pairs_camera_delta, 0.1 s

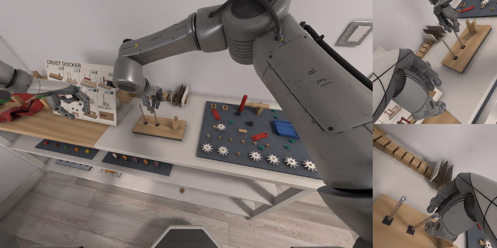R -152 -74 613, 0 70 72, 33 -68 66, 16, tips 16 34 134, 26 67 136, 7 67 136, -11 43 72. L -403 -43 496, 0 70 72, -63 56 -54, 30, tips 15 -28 135, 26 -74 136, 7 -74 135, -11 -44 71. Base. Head 0 46. Camera 530, 0 -70 -72

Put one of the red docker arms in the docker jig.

R: position x=+0 y=-7 z=-7 grip=+3 thumb thumb_x=+0 thumb_y=-1 thumb_z=+0 index index_x=+0 index_y=+1 index_z=+0 middle middle_x=+0 middle_y=+1 middle_z=+0 ring ring_x=+0 ring_y=+0 ring_z=-1 | L: position x=+0 y=+0 z=+0 grip=-1 thumb thumb_x=+0 thumb_y=+0 thumb_z=+0 ring ring_x=+0 ring_y=+0 ring_z=+0 | base forward=+0 left=+0 turn_left=+0.0 | head pan=+0.1 tilt=+0.0
